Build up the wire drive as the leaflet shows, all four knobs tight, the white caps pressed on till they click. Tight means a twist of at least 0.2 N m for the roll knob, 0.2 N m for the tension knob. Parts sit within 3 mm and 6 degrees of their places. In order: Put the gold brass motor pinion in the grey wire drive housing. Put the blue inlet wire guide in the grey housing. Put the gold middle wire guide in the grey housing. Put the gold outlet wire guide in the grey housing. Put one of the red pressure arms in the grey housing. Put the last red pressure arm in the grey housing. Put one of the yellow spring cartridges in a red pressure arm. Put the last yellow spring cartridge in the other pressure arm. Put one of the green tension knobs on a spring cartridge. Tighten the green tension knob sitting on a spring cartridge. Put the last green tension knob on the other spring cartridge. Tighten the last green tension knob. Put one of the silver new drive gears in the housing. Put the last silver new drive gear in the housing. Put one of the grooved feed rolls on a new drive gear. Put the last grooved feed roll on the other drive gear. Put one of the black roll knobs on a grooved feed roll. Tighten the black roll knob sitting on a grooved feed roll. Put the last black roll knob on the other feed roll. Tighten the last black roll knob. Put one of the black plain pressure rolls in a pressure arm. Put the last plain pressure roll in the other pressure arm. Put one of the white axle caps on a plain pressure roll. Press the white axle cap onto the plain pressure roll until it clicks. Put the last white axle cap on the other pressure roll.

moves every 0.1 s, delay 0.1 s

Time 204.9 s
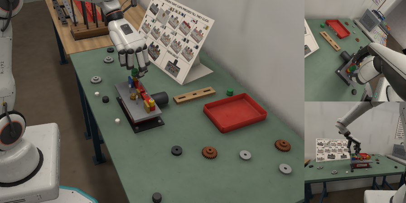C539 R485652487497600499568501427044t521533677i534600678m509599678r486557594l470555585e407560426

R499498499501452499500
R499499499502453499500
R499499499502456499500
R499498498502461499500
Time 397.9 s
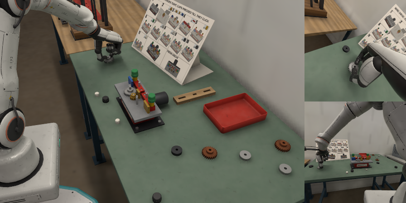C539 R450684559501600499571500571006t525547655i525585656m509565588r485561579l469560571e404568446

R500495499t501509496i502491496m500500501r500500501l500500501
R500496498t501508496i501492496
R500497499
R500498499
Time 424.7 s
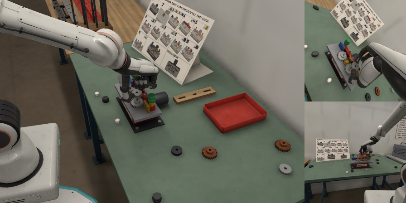C539 R489660456508600496561498579015t526541654i526592656m509564589r486561579l468559572e378555397

R500499499
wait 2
R500501499
R500502499
R500503500
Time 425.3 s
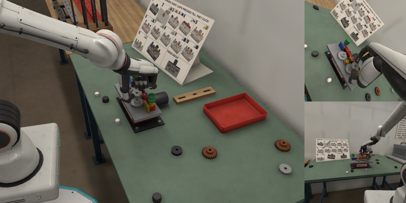C539 R489660455508600497561498579015t526541654i526592656m509564589r486561579l468559572e379555397

R500503500
hold
R500500499
hold
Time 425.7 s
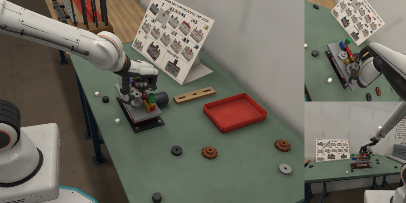C539 R489662456508600497561498579015t526541654i526592656m509564589r486561579l468559572e379555397

hold
R500501499
R500503499
R499503499
R500502500
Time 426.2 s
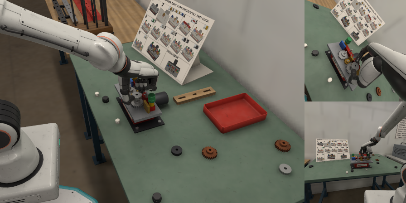C539 R489663456508600497561498579015t526541654i526592656m509564589r486561579l468559572e380555397

R500502500
hold
hold
R500500499
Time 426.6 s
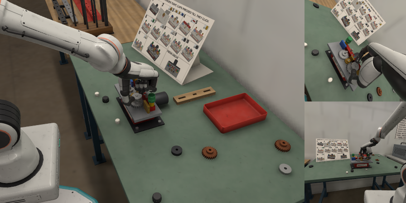C539 R489664456508600496561498579015t526541654i526592656m509564589r486561579l468559572e380555397

hold
hold
Rt500513496i501486493
Rt500504499i500495498
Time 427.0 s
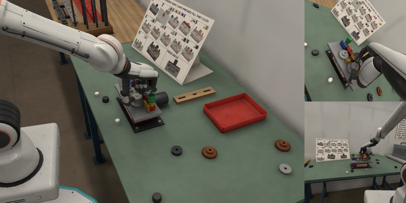C539 R489664456508600497561498579015t526541654i526592656m509564589r486561579l468559572e380555397

Rt500499500i501500500
Ri501501500
Rt499499499i500502500
Rt500498500i500502500
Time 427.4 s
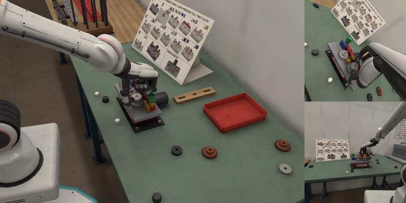C539 R489664456508600497561498579018t526540655i526593657m509564589r486561579l468559572e380555397

Rt499496500i499504500m500499502r500499502l500499502
Rt499496500m500499508
Rt498498500i498502500m500499508r500497509l501497507
Rt498499500m500500509r500498506l502496506
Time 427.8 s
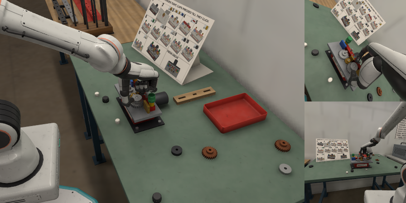C539 R489664456508600497561498579023t525536654i525597656m509563594r486560581l468558574e380555397

Rm500499508l502498507
Rm500499507r500500503l501500505
Rl500501504
Rr500500503l500500503
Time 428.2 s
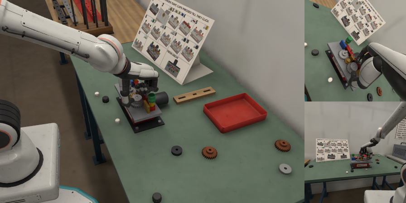C539 R489664456508600497561498579023t524535655i524597656m509562604r486558589l470556582e380555397

R500498500r500500503
Rr500500503
hold
Rr500499502
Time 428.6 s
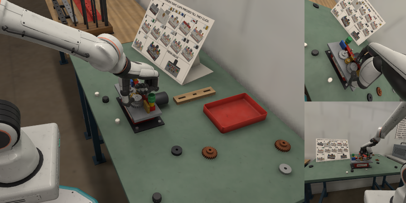C539 R489663456508600497561498579023t524535655i524597656m509562605r486558593l469555585e380555397

hold
R499498499
R499493499500501500500
R501485498500502500500
R505475493500504500500
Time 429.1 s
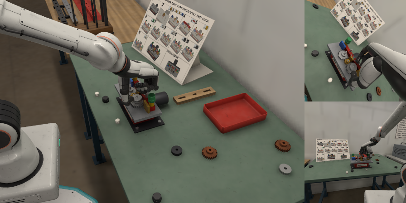C539 R489661456508600496562498578023t524535655i524597656m509562605r486557594l469555585e379555397

R511468487500507500500
R521470479500511501500
R531475473500513501500t500498500i500503500
R540487471500513501500t499497500i499503500
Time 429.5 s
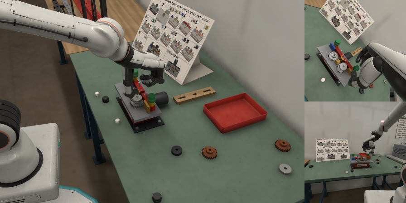C539 R496649449507600496572498570023t524535655i524597656m509562605r486557594l469555585e376556397

R544499472500512501500
R547507472500511501500
R547509472500510500500t500499500
R547508471499510500500
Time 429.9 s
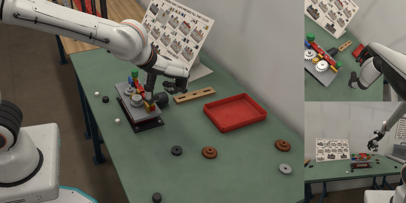C539 R515648436504600497583499556027t523533655i523600657m509562605r486557594l469555585e388554401

R546506472499510499500
R546505472500511499500
R547505473500511499500
R547507474500510499500
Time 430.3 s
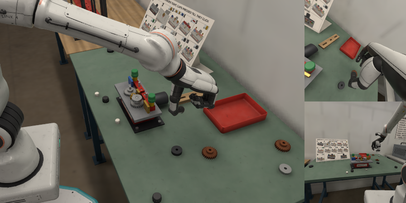C539 R535651424501600497591500543028t523532655i523600657m509562605r486557594l469555585e405555402

R546510476500510499500
R546513479500510498500
R547515481500510498500
R547516481500510499500
